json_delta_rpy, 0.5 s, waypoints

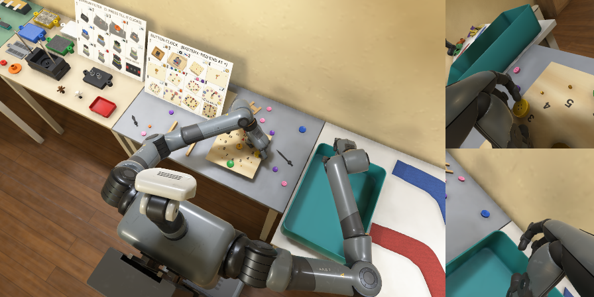R 611 -324 146, 0 0 -100, 97 24 0, 24, tips 17 19 107, 26 74 109, 6 44 75, -13 41 67. L 534 -24 52, 0 0 -100, 25 97 0, 24, tips 18 -19 108, 27 -75 109, 6 -44 75, -13 -40 66. Base. Camera -41 -221 1283, 38 24 -89, 48 -88 -4

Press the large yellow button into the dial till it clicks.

{"right": {"position": {"x": -0.1, "y": 0.2, "z": 0.1}, "thumb": {"thumb_x": 0.1, "thumb_y": -0.8, "thumb_z": 0.0}, "index": {"index_x": 0.0, "index_y": 0.1, "index_z": -0.1}, "middle": {"middle_x": 0.0, "middle_y": 0.4, "middle_z": -0.1}, "ring": {"ring_x": 0.0, "ring_y": 0.0, "ring_z": 0.1}}, "left": {"position": {"x": 3.3, "y": 10.9, "z": -7.9}, "rotation": {"roll": -0.1, "pitch": 0.1, "yaw": 0.0}, "thumb": {"thumb_x": -0.1, "thumb_y": -0.2, "thumb_z": 0.0}, "index": {"index_x": 0.0, "index_y": 1.0, "index_z": 0.0}, "middle": {"middle_x": 0.0, "middle_y": 0.0, "middle_z": 0.1}, "ring": {"ring_x": -0.2, "ring_y": -0.1, "ring_z": -0.2}}, "base": {"forward": 0.1, "left": 0.0, "turn_left": 0.0}}
